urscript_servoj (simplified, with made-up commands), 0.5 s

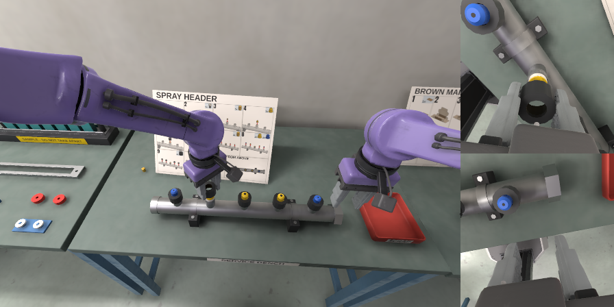R joints 147 58 41 123 -38 -94 78, 416 -246 193, 0 0 -100, 0 -100 0, 40. L joints 148 5 29 108 -11 -56 102, 454 91 146, 0 0 -100, 72 -69 0, 37. Torso joints 730. Base. Head 5 46. Camera 130 6 627, 69 6 -72, 8 -100 0
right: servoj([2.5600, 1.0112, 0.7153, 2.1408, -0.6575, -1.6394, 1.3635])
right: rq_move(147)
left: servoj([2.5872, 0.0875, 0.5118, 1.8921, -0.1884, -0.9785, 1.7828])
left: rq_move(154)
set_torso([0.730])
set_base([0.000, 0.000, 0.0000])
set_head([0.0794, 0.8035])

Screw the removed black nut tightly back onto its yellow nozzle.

right: servoj([2.5603, 1.0108, 0.7155, 2.1403, -0.6566, -1.6398, 1.3635])
left: servoj([2.5360, 0.0728, 0.4989, 1.8991, -0.2400, -0.9084, 1.7833])
left: rq_move(181)
set_base([0.000, 0.000, -0.0002])
